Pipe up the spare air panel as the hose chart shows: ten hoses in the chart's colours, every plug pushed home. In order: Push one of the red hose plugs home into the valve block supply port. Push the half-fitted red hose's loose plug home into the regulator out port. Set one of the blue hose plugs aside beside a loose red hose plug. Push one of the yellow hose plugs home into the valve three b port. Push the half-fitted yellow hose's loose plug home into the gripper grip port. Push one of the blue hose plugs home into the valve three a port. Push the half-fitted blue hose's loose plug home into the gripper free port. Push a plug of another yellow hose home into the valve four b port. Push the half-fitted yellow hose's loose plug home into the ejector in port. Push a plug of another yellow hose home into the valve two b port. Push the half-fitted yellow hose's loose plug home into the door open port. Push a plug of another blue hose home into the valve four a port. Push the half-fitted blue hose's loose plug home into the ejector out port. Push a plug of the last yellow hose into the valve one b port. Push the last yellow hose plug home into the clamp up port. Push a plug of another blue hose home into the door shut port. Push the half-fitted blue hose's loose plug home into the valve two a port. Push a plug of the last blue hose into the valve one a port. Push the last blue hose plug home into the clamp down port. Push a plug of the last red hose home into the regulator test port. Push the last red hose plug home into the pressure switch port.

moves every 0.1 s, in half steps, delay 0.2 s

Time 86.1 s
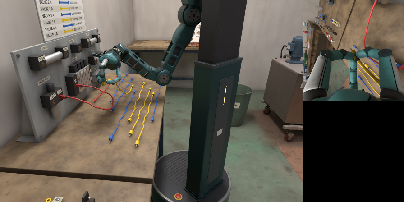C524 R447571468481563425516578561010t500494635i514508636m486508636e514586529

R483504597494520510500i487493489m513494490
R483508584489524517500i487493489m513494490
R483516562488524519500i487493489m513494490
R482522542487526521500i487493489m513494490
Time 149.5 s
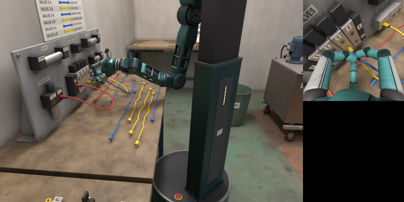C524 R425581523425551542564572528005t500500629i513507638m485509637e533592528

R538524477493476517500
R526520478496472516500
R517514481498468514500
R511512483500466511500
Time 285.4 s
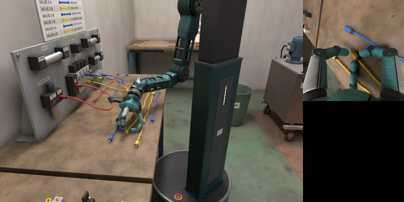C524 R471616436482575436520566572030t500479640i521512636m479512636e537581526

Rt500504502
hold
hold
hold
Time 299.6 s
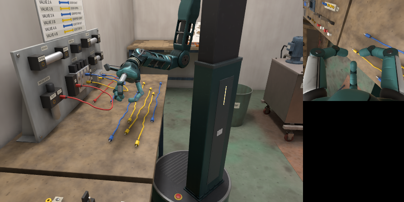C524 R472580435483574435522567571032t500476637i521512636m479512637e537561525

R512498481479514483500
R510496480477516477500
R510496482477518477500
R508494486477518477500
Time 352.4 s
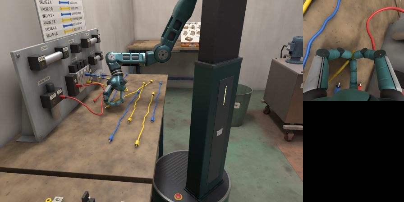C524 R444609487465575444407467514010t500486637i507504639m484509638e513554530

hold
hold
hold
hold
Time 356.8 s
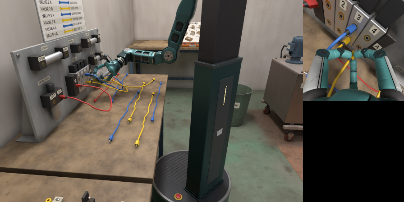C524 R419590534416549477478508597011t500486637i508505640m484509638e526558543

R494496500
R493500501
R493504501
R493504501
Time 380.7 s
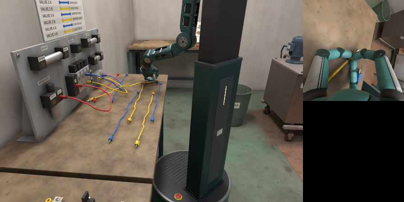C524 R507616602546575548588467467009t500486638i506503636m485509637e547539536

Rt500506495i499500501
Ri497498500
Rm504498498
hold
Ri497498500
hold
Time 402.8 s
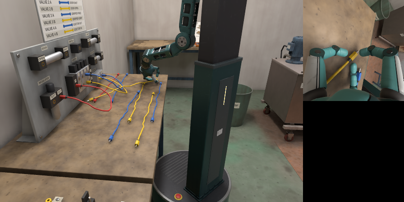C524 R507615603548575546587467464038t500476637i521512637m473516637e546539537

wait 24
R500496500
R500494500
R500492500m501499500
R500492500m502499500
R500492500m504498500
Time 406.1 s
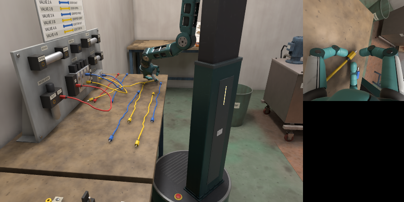C524 R507613603548575546587467463035t500476637i521512637m476514637e546539537

hold
R503508499
R506516496
R506516496
R501514498
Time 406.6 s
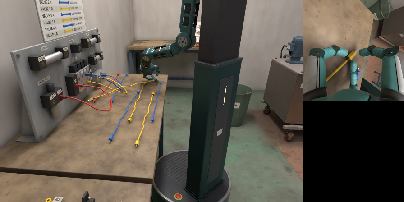C524 R507614602548575546587467464033t500476637i521512637m478512637e546539537

hold
hold
hold
R501502498
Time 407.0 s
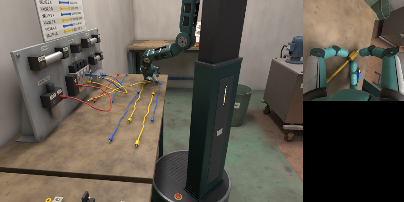C524 R508616602547575546587467464032t500477636i521512637m479512636e546539537

R501498498
R502498496t500498500
hold
R501504498t500499500
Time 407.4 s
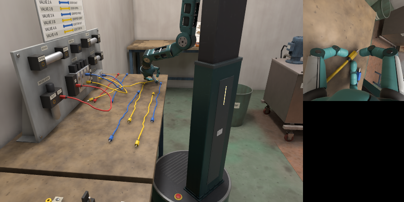C524 R508616602547575546587467463032t500476636i521512637m479512636e546539537

R500508500
R500508500t500500501
Rt500500501
hold
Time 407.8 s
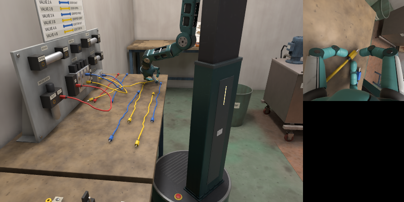C524 R508616602548575546587467464033t500475636i521512637m479512636e546539537

hold
hold
Ri497498501
hold
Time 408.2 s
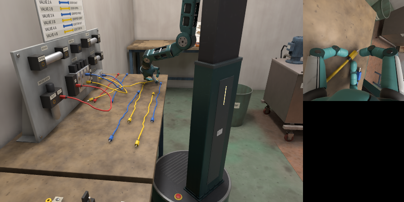C524 R507616602547575546587467464032t500476636i521512637m479512636e546539537

hold
Ri497498501
hold
Ri497498501
hold
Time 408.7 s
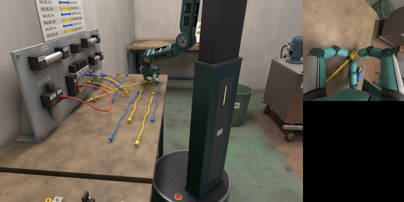C524 R507616602547575546587467464029t500476636i518510639m479512636e546539537

hold
hold
Rt500503503i497498501m503499501
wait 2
Rt500500501i497498501m501500501
hold
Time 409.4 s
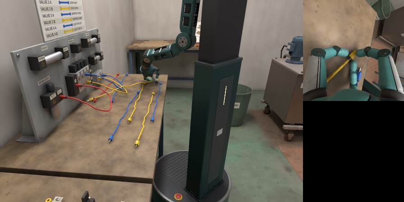C524 R507616602547575546587468464024t500478639i514508640m480511637e546539537

Rt500499501i497498501
Rm500501502
hold
Rt500500501i497498500m500500501
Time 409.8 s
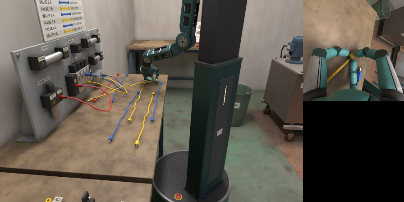C524 R507616602547575546587468464020t500479640i511506641m481511637e546539537

Rt500501502m501499501
hold
Rt500501502
Rt500501502
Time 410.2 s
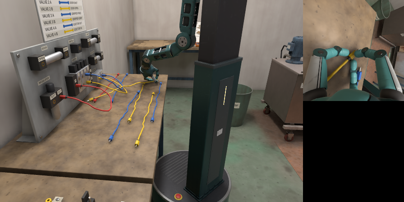C524 R507616602547575546587467464019t500479641i510506641m482510639e546539537

Rt500510495i494497495m507496498
Rt500511495
Rt500511495m507496498
Rt500503497i494496496m504498497
Rt500505495i491495494m507496495
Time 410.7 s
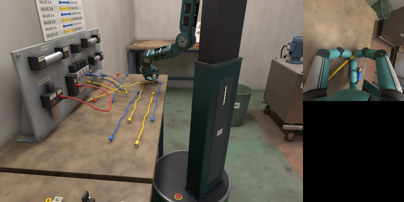C524 R507616602548575546587467464012t500486639i509505640m485509639e546539537

Rt500507493i490495493m509495492
R503506499
Rt500508493m510494492
hold
hold
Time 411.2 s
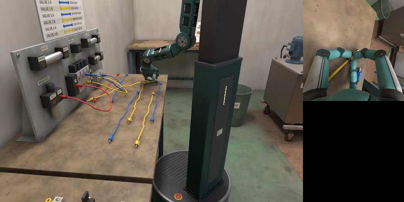C524 R507616602548575546587467464009t500486639i507504636m485509638e546539537

Rt500509493i494497498
hold
Ri495497500m510493491
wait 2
Ri505503504m507496495
Rt500508494
hold
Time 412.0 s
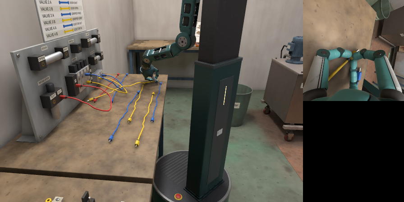C524 R507616602548575546587467464008t500486639i505503635m485508638e546539537

hold
Ri500500501
Ri497498500m504498497
hold
Ri498499501
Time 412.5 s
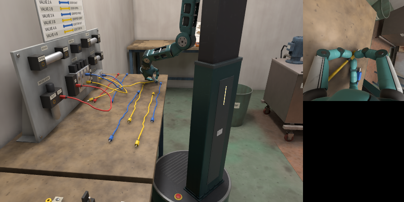C524 R507616602548575546587467464011t500486638i510506639m486508638e546539537

Ri497498500
hold
hold
R503496499
R503488499
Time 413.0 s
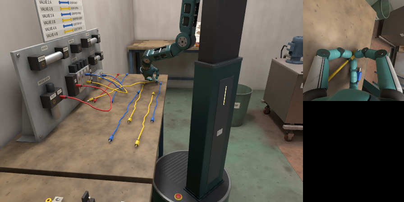C524 R507616602548575546587467464011t500486638i509505639m485508638e546539537

R500476500
R500470500
R500472500
R500476500
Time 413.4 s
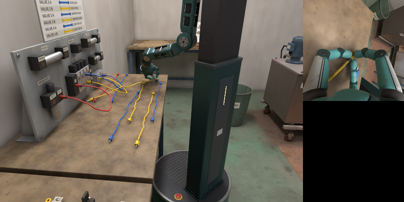C524 R508613601548575546587467464011t500487638i509505640m485509638e547539536

R500486500
hold
hold
Rt500503498i495497496m503498498
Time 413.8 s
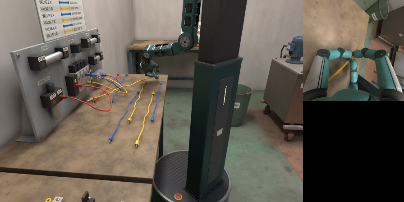C524 R508608601548575546587467464011t500487638i509505640m485509638e549539535

Rt500505497i492495494m506497496
Rt500507495i490495492m508495494
Ri493496495
Ri496498497
Ri497498499
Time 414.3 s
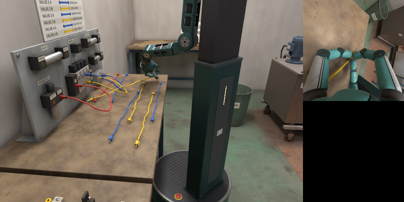C524 R508608601548575546587467464009t500487639i505503637m484509638e549539535

hold
Ri498499500m508494494
hold
Rm508494493
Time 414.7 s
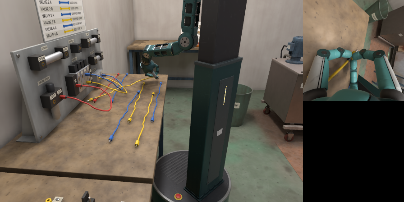C524 R508609601548575546587467463008t500487639i504503636m484509638e549539535

R499498502t500508493m508493493
R501488507500498500500m508493493
R505474515m508493494
R511460531499494497500m508493493
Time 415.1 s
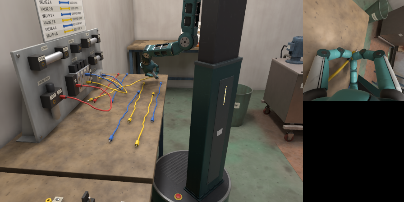C524 R508608602548575546587467464008t500487639i505503636m484509638e549539535

R517448548499490493500m508493493
R523442559500486494500m508493493
R525440565502484494500m508492493
R528438568504482495500m508492493
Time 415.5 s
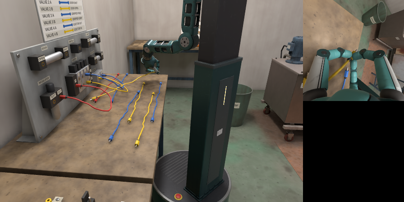C524 R510600608547574548588465468008t500486638i505503636m484509638e549539535

R527436572506480496500m508492493
R525434575508480497500m508492493
R522430578510482496500m508492493
R515428580510482496500m508492493
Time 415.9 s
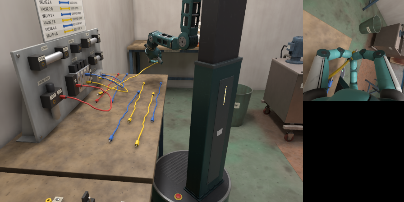C524 R515587623542572556590463479008t500486638i505503636m484509638e548539536

R509430582508484497500m508492493
R504430584508486497500m508492493
R500430582507486499500m508492493
R497428581506488500500m508492493
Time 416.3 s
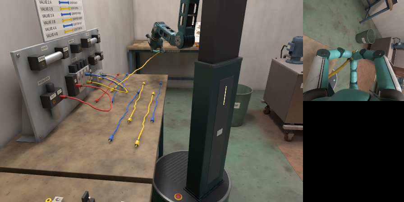C524 R518571641536567566592462489008t500486638i505503636m484509638e544539544

R495426580504490500500m508492493
R492424577503490499500m508492493
R488422575500492500500m508492493
R486416570500492500500m508492493
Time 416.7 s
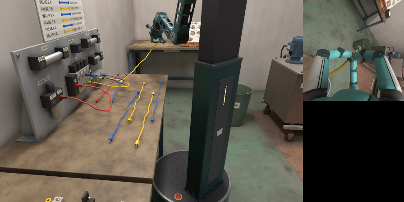C524 R518555659530563572592462496008t500486638i505503636m484509638e540535559

R481412561500490500500m508492493
R475408550502488501500m508492493
R469406537502486501500m508492493
R457406515501484498500m508492493
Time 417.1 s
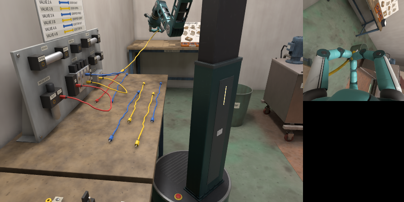C524 R514537674525563574592462502008t500486638i505503636m484509638e535526578

R444412494501484498500m508492493
R431430469501484498500m508492493
R424448449501484498500m508492493
R424466432500484500500m508492493
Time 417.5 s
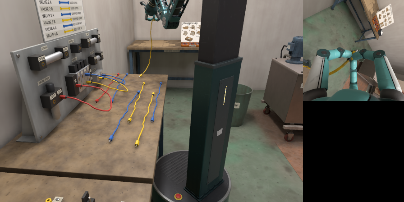C524 R505517679516562577591461512008t500487638i505503636m484509638e529517589

R426480424500482500500m508492493
R430492419500482500500t500509493m509492492
R432500418499482502500m509491491
R436506415499482502500m509492492
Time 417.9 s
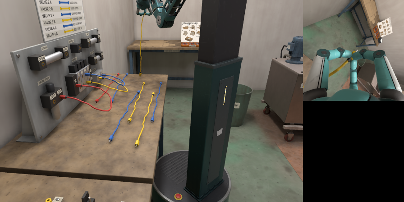C524 R488508665507561579589460524008t500487638i505503636m484509638e521516586

R437510411498480499500t500508494m508492493
R442516411500478500500m508492493
R444520410500476500500m508492493
R450522408498476499500m508492493
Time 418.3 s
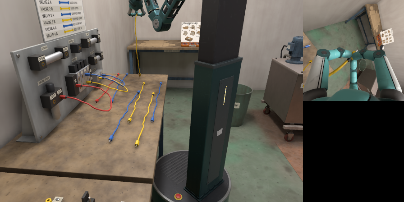C524 R473509646495561579584460536008t500487638i505503636m484509638e515521576

R455524405498476499500m508492493
R459530407500474500500m508492493
R461534406500472500500m508492493
R463536407500470500500t500508493m508492493
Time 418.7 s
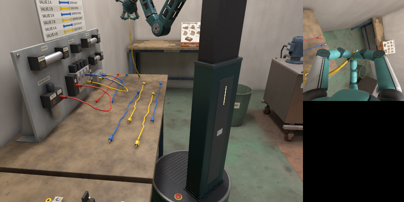C524 R462514625481561577576460551008t500487638i505503636m484509638e514526565

R465540407500468500500m508492493
R469544407498468499500m508492493
R473546409499468497500m508492493
R476548408501466498500m508492493
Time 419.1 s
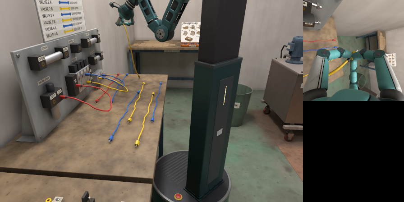C524 R453522604465561571563459566008t500487638i505503636m484509638e519532553

R480552407500466500500m508492493
R486552408500466500500m508492493
R491554407498464499500t500509493m509492492
R496556410498466499500m508492493
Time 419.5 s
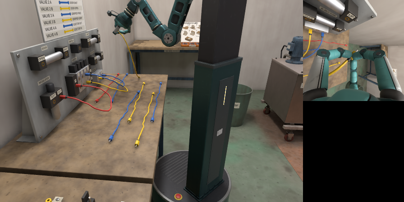C524 R448533583449561561545459579008t500487638i505503636m484509638e528536544

R503556410497466501500m508492493
R509552415497468501500t500508494m508492493
R513548423497472501500t500509493m509492492
R514542434497476501500m509491491
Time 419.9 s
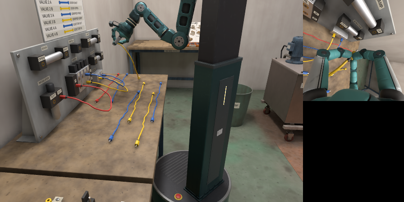C524 R446545563435562545523459588008t500487638i505503636m484509638e541539537

R514534450497482501500m509492492
R509522467498488499500t500508494m508492493
R506514481500492500500m508492493
R504508491m508492493
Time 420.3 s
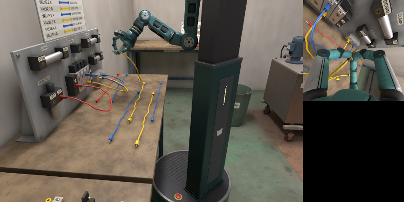C524 R449554548428561532507460591008t500487638i505503636m484509638e551539534

R502502496498498499500m508492493
R500500500m508492493
Rm508492493
Rm508492493
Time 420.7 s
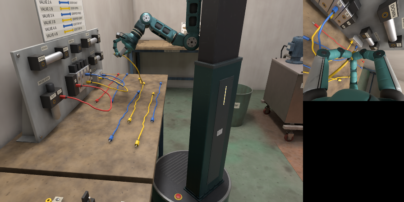C524 R450556545427562529504461592008t500487638i505503636m484509638e553539534

R500504500m508492493
R500516500m508492493e500516500
R500530500m508492493e500532500
R500534500m508492493e500540500
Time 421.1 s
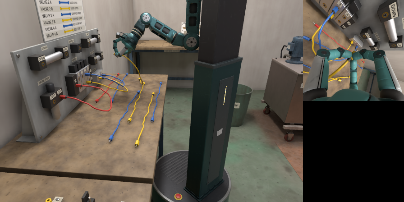C524 R450557545427562529503461592008t500487638i505503636m484509638e553539534

R500526500m508492493e500532500
R500514500m508492493e500518500
Rm508492493
Rm508492493
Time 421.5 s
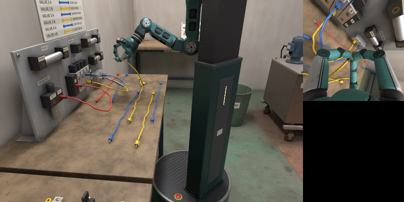C524 R450563545427562529504461592008t500487638i505503636m484509638e553546534

Rm508492493
Rm508492493
Rm508492493
Rm508492493
R493506501497498501500m508492493
R484514502496496500500m508492493
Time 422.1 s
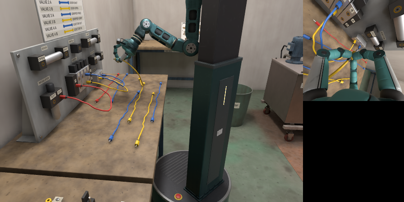C524 R450564545427562529504461592008t500487638i505503636m484509638e553547534

R473522502490492502500m508492493
R464530502483488504500m508492493
R459534505481488505500m508492493
R458534506478488506500m508492493
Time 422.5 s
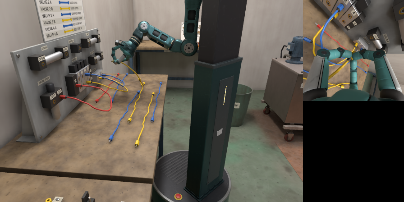C524 R446567545425562522500466594008t500487638i505503636m484509638e551547534

R463530506477488508500m508492493
R467528506480488507500m508492493
R470528500482488508500m508492493
R472526495482490508500m508492493
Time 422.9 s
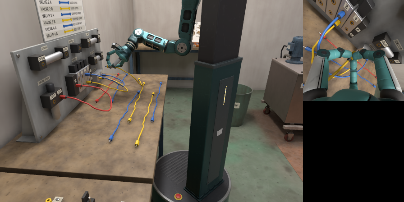C524 R437575545421561505492482598008t500487638i505503636m484509638e543547537

R476526486482490506500m508492493
R476524479482490506500m508492493
R477526471483490504500m508492493
R478528465483488504500m508492493
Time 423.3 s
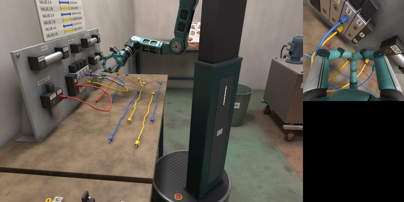C524 R431580543418556490485495599008t500487638i505503636m484509638e537546540

R475526466486490503500m508492493
R471526475490494502500m508492493
R469522485493496501500m508492493
R473518493t500507495i494496495m509495494
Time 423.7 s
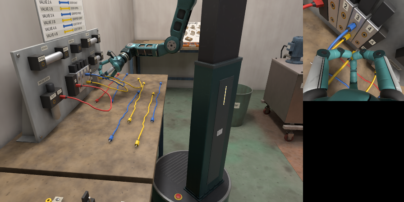C524 R425586536418552478478505597008t500487638i505503636m484509638e530545542

R477512497i494497496m508495495
R485508500500500500500
R491504501
hold
